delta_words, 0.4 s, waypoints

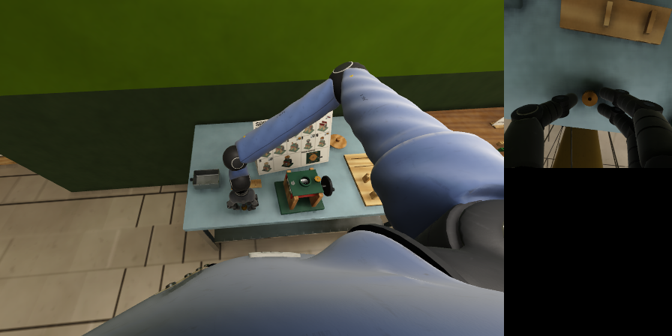R -43 871 338, 1 100 0, 99 -1 17, 35, tips 0 -29 176, 15 29 177, -15 28 178. Base. Camera 887, 0 84 54, 100 0 0

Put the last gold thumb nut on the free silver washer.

R down 7 near 1 tipaway 0 open 1t500499501i500500501m500501501 B500500500
